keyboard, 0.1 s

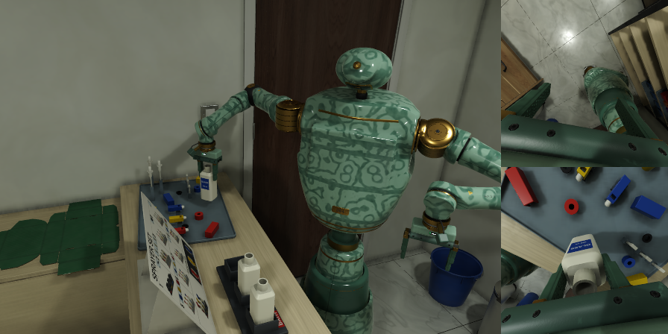R -165 692 1384, 0 100 0, -90 0 43, 55. L 522 702 876, 0 100 0, -90 0 44, 110. Base. Camera 1694, 1 42 91, 100 -1 0

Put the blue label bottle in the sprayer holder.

R> d4 r3 s12 q4 x10
